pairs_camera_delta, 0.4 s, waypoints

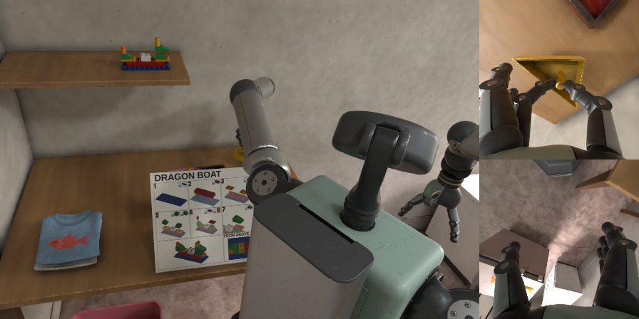R 553 184 1099, -8 83 55, -66 -46 60, 126, tips 0 -75 145, 23 74 147, 0 74 147, -23 74 147. L 32 -49 1598, -8 83 55, -80 -38 46, 10, tips 0 17 144, 23 -79 145, 0 -11 146, -23 -79 145. Base. Camera 929, 8 -83 -55

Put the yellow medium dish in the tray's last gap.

R: position x=+0 y=+0 z=+0 index index_x=+0 index_y=+0 index_z=+0 middle middle_x=+0 middle_y=+0 middle_z=+0 ring ring_x=+0 ring_y=+0 ring_z=+0 | L: position x=-13 y=-31 z=-36 rotation rx=-2.4 ry=+21.9 rz=+13.9 grip=-10 thumb thumb_x=+0 thumb_y=-10 thumb_z=-4 index index_x=+0 index_y=+0 index_z=+0 middle middle_x=+0 middle_y=+15 middle_z=-7 ring ring_x=+0 ring_y=+0 ring_z=+0 | base forward=+0 left=+0 turn_left=+0.0
